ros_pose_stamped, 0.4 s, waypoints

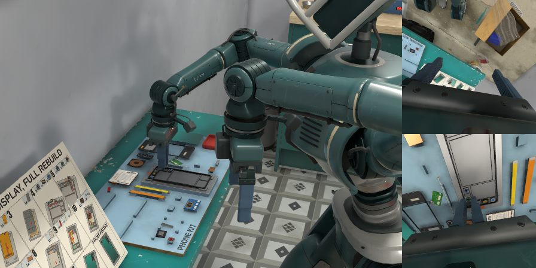R 424 -339 830, 0 0 -100, 35 94 0, 11. L 306 282 1098, 0 0 -100, 0 100 0, 110. Base. Camera 456 1147 1625, -8 -90 -43, -100 7 4
right_pose: {position: {x: 0.4236, y: -0.3388, z: 0.8300}, orientation: {x: -0.177, y: -0.984, z: 0.001, w: 0.001}}
right_gripper: {position: 0.0114}
left_pose: {position: {x: 0.3064, y: 0.2820, z: 1.0983}, orientation: {x: 0.000, y: 1.000, z: 0.000, w: 0.000}}
left_gripper: {position: 0.1100}
base: {forward: 0.0000, left: 0.0000, turn_left: 0.000}

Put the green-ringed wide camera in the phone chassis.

right_pose: {position: {x: 0.4236, y: -0.3388, z: 0.8248}, orientation: {x: -0.173, y: -0.985, z: -0.003, w: -0.001}}
right_gripper: {position: 0.0090}
base: {forward: -0.0001, left: 0.0000, turn_left: 0.000}
